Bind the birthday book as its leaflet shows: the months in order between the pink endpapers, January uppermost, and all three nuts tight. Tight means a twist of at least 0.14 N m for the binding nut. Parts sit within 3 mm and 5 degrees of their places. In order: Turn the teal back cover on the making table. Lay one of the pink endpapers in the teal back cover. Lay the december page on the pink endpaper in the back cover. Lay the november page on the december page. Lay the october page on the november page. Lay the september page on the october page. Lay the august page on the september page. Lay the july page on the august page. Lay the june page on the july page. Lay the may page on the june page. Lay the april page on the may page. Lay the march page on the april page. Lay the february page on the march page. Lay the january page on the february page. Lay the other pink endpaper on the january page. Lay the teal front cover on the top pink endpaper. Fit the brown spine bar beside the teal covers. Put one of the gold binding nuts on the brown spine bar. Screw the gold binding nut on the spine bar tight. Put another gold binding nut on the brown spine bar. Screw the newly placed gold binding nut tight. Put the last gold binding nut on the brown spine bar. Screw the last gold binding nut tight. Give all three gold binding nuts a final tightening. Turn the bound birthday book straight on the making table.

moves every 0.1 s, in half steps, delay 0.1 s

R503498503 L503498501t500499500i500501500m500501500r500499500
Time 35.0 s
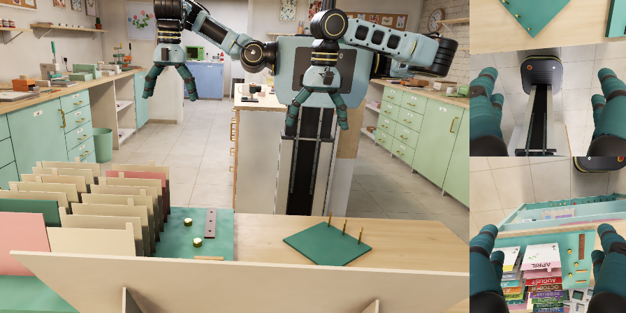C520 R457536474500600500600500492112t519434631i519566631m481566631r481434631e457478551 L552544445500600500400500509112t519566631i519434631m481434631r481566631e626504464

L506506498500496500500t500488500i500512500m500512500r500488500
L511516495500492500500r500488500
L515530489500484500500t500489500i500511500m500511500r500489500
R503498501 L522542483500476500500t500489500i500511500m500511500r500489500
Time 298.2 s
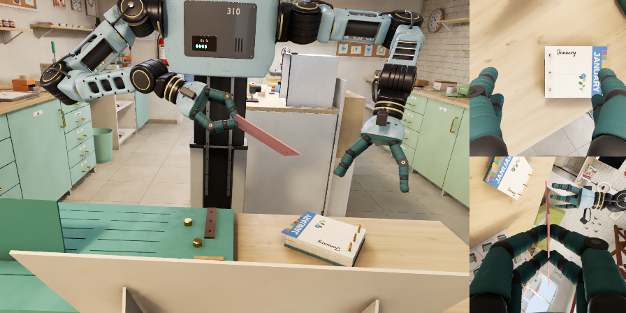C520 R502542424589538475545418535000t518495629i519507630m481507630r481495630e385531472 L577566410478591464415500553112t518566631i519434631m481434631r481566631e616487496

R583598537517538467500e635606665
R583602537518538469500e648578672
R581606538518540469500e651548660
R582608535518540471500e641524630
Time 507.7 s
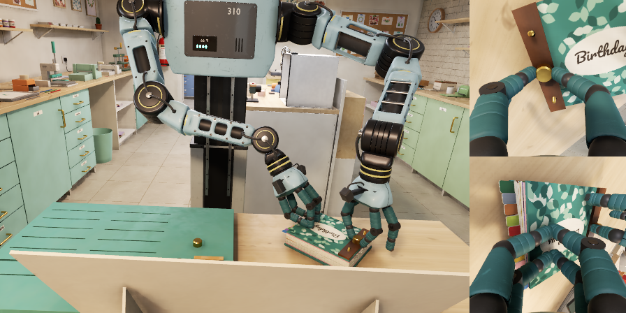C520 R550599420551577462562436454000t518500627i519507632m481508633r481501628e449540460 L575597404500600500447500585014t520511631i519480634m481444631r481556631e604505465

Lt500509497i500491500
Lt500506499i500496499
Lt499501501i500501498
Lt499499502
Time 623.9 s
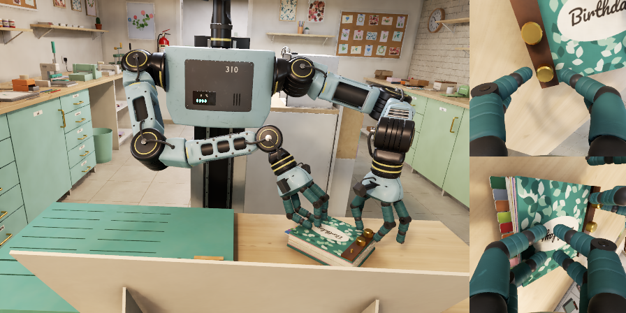C520 R553598418551577462562436454006t519492629i519514631m481514631r481491628e449569449 L584597411500600501447499585028t518520631i519476632m481444631r481556631e612538481

hold
L496500501499488498500
L497500503499476498500
L495498504500462500500
L494498506498452501500
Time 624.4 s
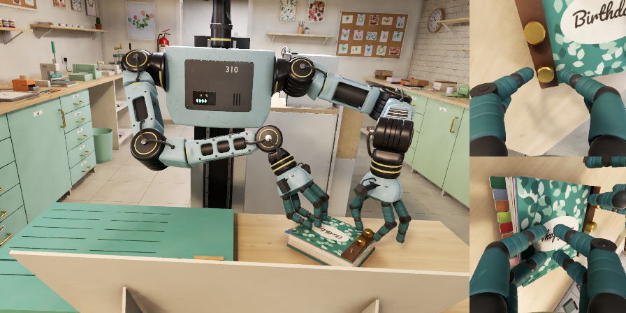C520 R553598418551577462562436454006t519492629i519514631m481514631r481491628e449569449 L584597411501600501440499580028t518520631i519476631m481444631r481556631e612539481

L492498507498446501500
L490498507500442500500
L491498505500442500500
L491498505500446500500
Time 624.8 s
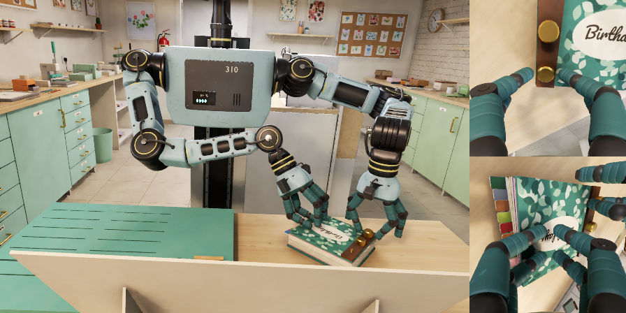C520 R553598418551577462562436454006t519492629i519514631m481514631r481491628e449569449 L583597412500600501419500558028t518520631i519476631m481444631r481556631e613538482

L492500502500454500500
L492498502500464500500
L494498502500478500500
hold
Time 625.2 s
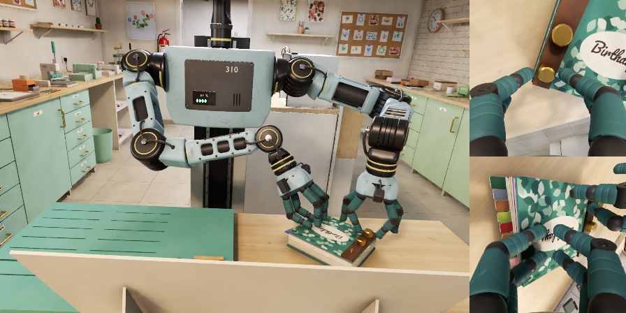C520 R553598418551577462562436454006t519492629i519514631m481514631r481491628e449569449 L582597412500600501406499535028t518520631i519476631m481444631r481556631e612539482

L497500503500496500500
hold
hold
L498498501
Lt500491500i500506501
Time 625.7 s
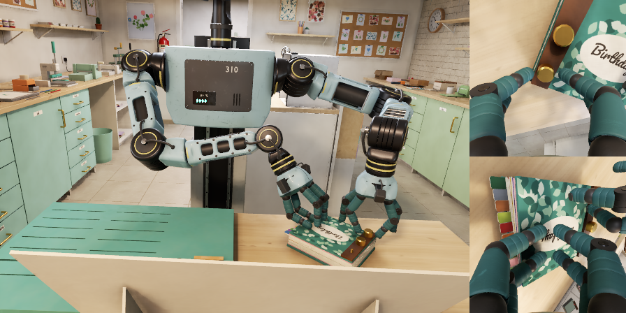C520 R553598418551577462562436454006t519492629i519514631m481514631r481491628e449569449 L581597412500600501405499532028t518520631i519476631m481444631r481556631e612539482

hold
Li500507501
Lt501495500i500508500
Lt501494499i500508499
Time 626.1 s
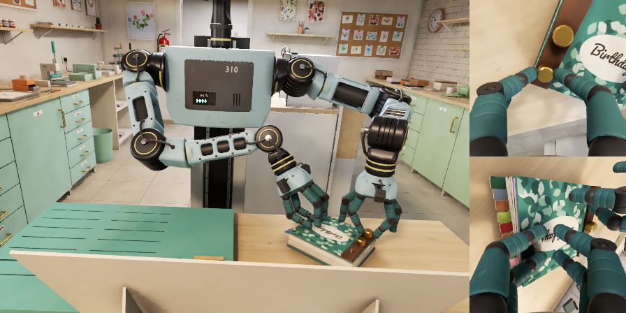C520 R553598418551577462562436454006t519492629i519514631m481514631r481491628e449569449 L581597412500600501405499533016t518513631i519481632m481444631r481556631e612539482

Lt501492499i500509499
Lt501490497i500510498
Lt500489496
Lt499488494
Lt499488493
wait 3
L503498501500514500500
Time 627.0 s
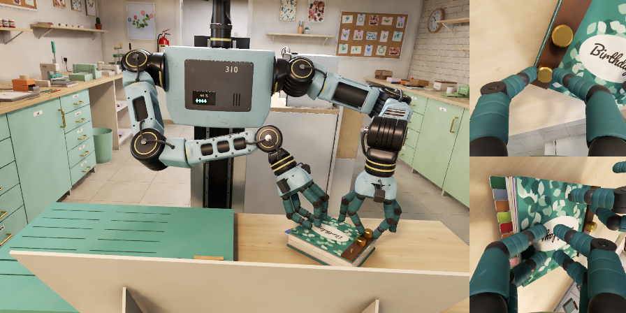C520 R553598418551577462562436454006t519492629i519514631m481514631r481491628e449569449 L581597412500600501406500533013t518511631i519482634m481444631r481556631e612539482

L506498500500526500500
L508498498500538500500
L508498498500540500500
L508498498500542500500
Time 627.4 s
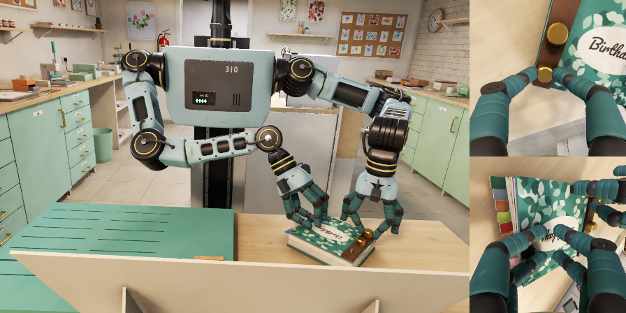C520 R553598418551577462562436454006t519492629i519514631m481514631r481491628e449569449 L582597412500600501410500543014t518511631i519482634m481444631r481556631e612539482

L508498498500540500500
L506498498500530500500
hold
hold
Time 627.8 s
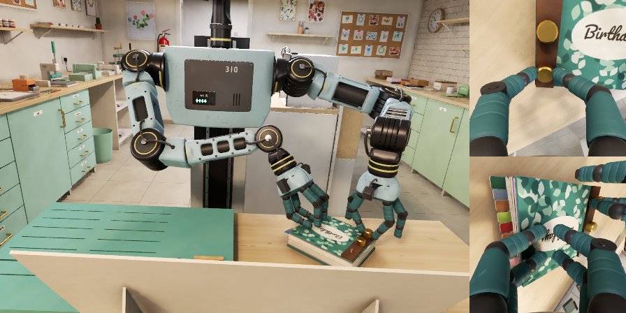C520 R553598418551577462562436454006t519492629i519514631m481514631r481491628e449569449 L583597412500600501422500562014t518511631i519482634m481444631r481556631e613539482

hold
hold
L502498499500512500500
L506498498500526500500
L507498496500538500500
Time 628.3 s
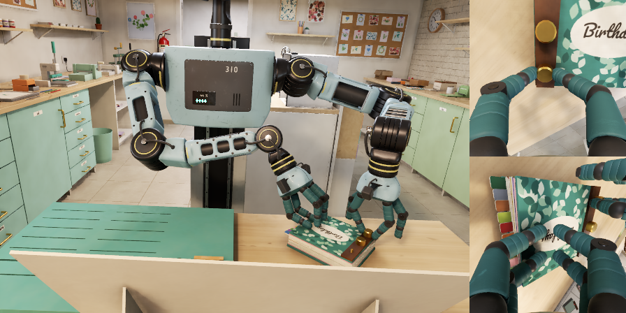C520 R553598418551577462562436454006t519492629i519514631m481514631r481491628e449569449 L583597412500600501425500566014t518511631i519482634m481444631r481556631e613539482

L507498496500542500500
L507498496500542500500
L506498494500540500500
L505498496500528500500
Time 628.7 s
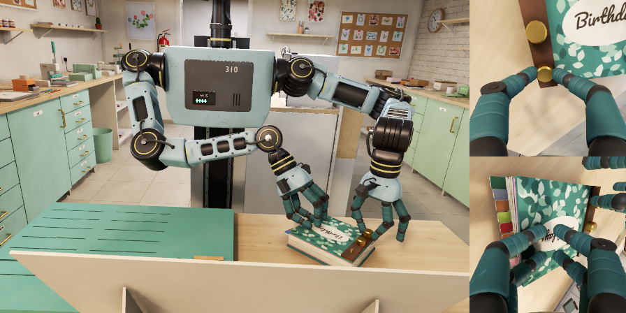C520 R553598418551577462562436454006t519492629i519514631m481514631r481491628e449569449 L584597411501600501441499581014t518511631i519482634m481444631r481556631e612539481

hold
hold
hold
hold
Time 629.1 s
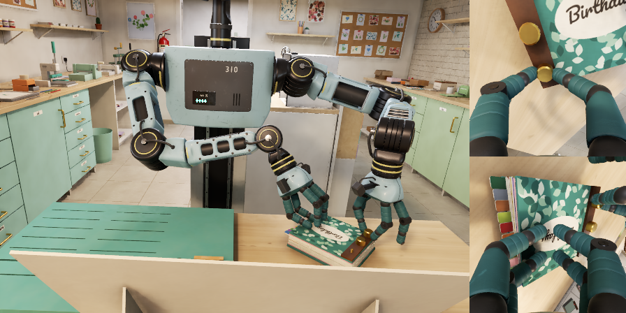C520 R553598418551577462562436454006t519492629i519514631m481514631r481491628e449569449 L584597411501600501451499587014t518511631i519482634m481444631r481556631e612539481

Lt500513500i500495500
Lt500511499i500492500
Lt500510498i500491500
Lt500505500i500496499
Lt500501501i500501498
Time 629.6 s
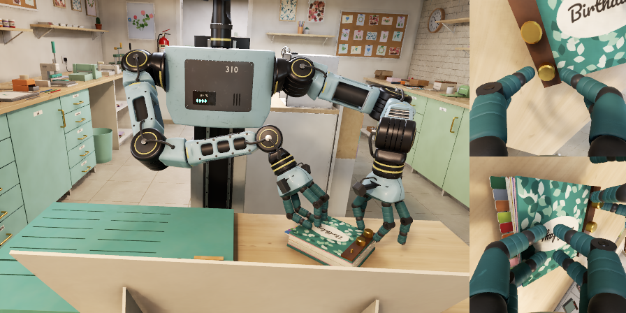C520 R553598418551577462562436454006t519492629i519514631m481514631r481491628e449569449 L585597410501600501451499587027t518521630i519477634m481444631r481556631e612539481

Lt500499502i500503498
Lt500498501
Li500501499
Lt500499500
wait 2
L497498503500484500500
L493498504500464500500
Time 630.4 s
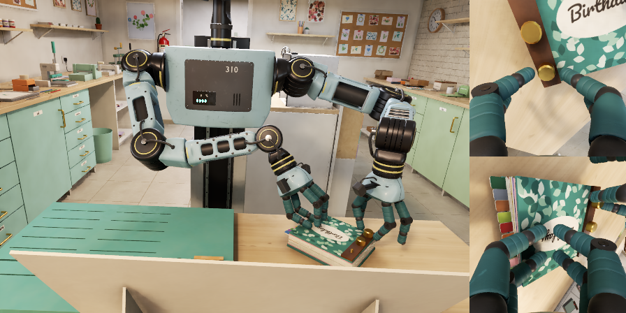C520 R553598418551577462562436454006t519492629i519514631m481514631r481491628e449569449 L585597411501600501451499587028t518521631i519477631m481444631r481556631e612539481

L490498507500438500500
L488496508500418500500
L484496509500396500500
L480496508500378500500
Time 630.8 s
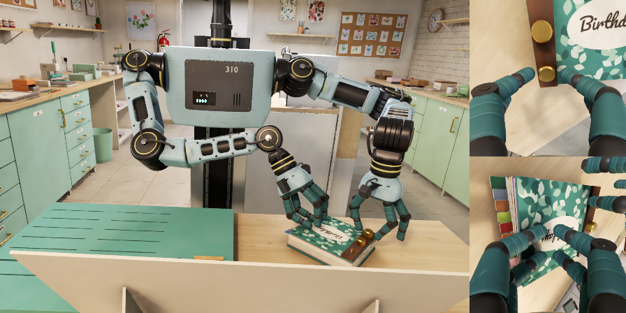C520 R553598418551577462562436454006t519492629i519514631m481514631r481491628e449569449 L583596411500600501428499570028t518521631i519477631m481444631r481556631e612539481

L476498505500368500500
L478498503500364500500
L477498499500362500500
L478498496499362498500
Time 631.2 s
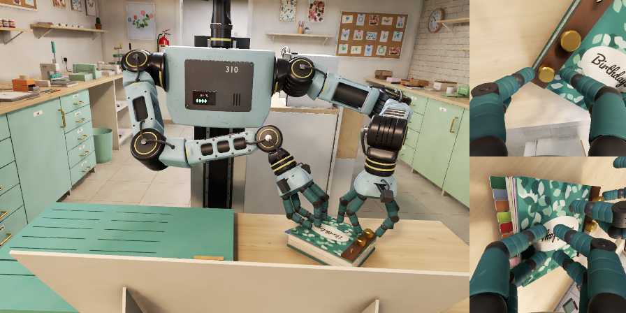C520 R553598418551577462562436454006t519492629i519514631m481514631r481491628e449569449 L581596412499600501401499515028t518521631i519477631m481444631r481556631e612540481

L479498492499362498500
L480498489500362500500
L485500486500362500500
L486500483500362500500
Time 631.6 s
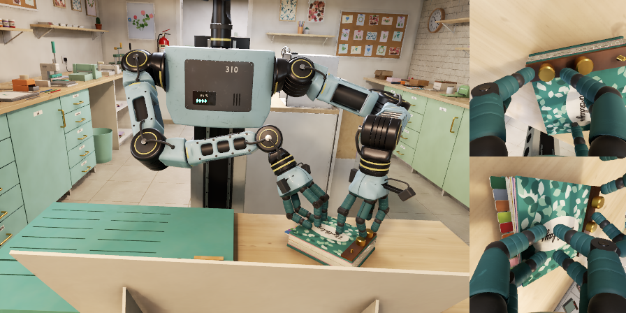C520 R553598418551577462562436454006t519492629i519514631m481514631r481491628e449569449 L577596410499600500426500433028t518521631i519477631m481444631r481556631e611542479

L492500482500362500500
L496498480500360500500
L500498481500360500500
L505498482499362498500
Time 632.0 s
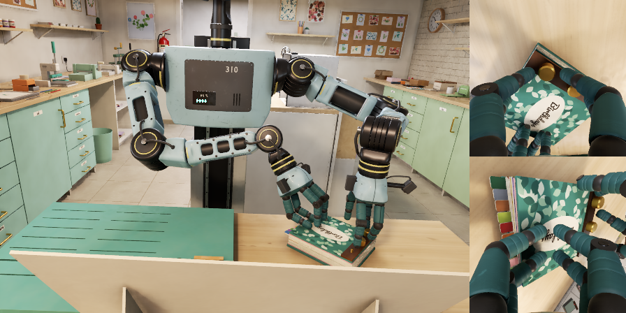C520 R553598418551577462562436454006t519492629i519514631m481514631r481491628e449569449 L576596408499600500486500401028t518521631i519477631m481444631r481556631e609546476

L507498483499362498500e484524488
L510498484500362500500
L513500488500362500500
L516500491500364500500
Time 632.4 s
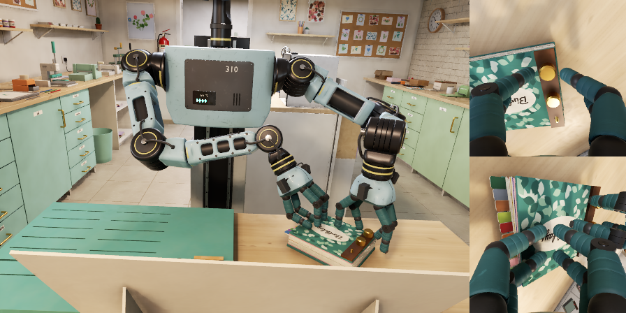C520 R553598418551577462562436454006t519492629i519514631m481514631r481491629e449569450 L577596404500600499561500421028t518521631i519477631m481444631r481556631e606549475

L517502495500374500500
L515500495500390500500
L512500498499412498500
L509498501499432498500
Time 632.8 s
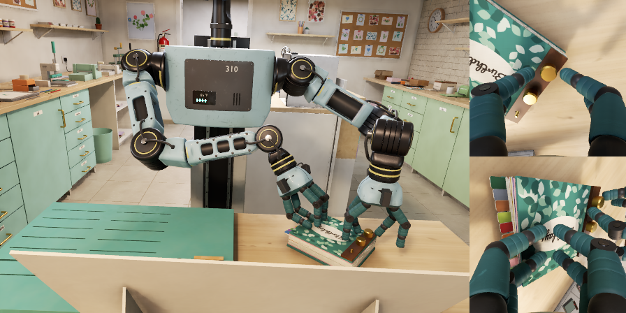C520 R553598418551577462562436454006t519492629i519514631m481514631r481491628e449569450 L580596403500600499599500485028t518521631i519477631m481444631r481556631e605552474

L505498503500456500500
L503498501500478500500
hold
hold
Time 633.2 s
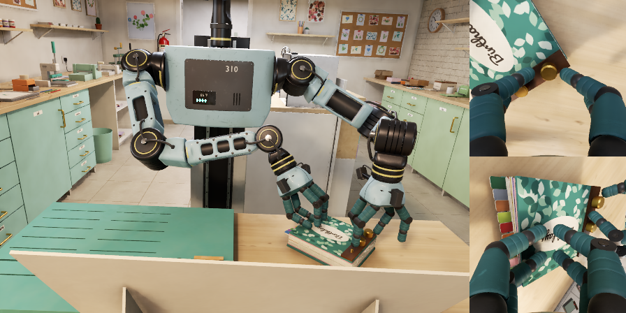C520 R553598418551577462562436454006t519492629i519514631m481514631r481491628e449569450 L582596403500600499597500524028t518521631i519477631m481444631r481556631e605552475

hold
Lt500494500i500506500
hold
Li500506499
Lt500496500i500504500
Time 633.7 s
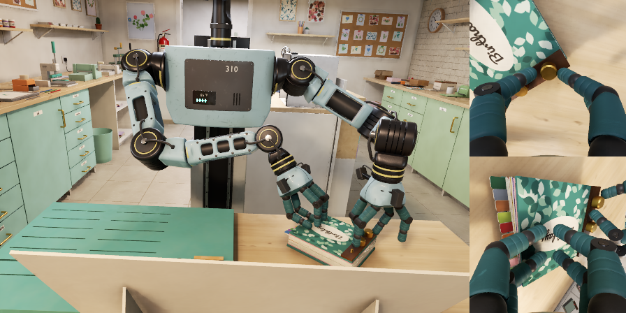C520 R553598418551577462562436454006t519492629i519514631m481514631r481491628e449569450 L582596403500600499597500524021t518518631i519481631m481444631r481556631e605552475

Lt500495500i500502500
Lt500493499i500502500
Lt500493498i500503499
Lt501492497i500505499
Lt501493496i500506498
Li500508497
Lt500493495i500509497
hold
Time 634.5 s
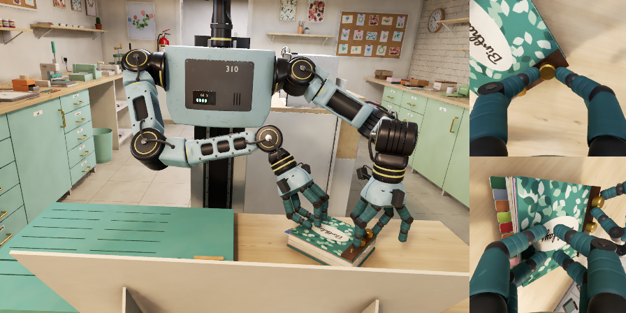C520 R553598418551577462562436454006t519492629i519514631m481514631r481491628e449569450 L582596403501600499597500524015t519515630i519484631m481444631r481556631e605552475

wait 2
L492498502500520500500
L490498501500544500500
L485498500500568500500
L482498503500584500500
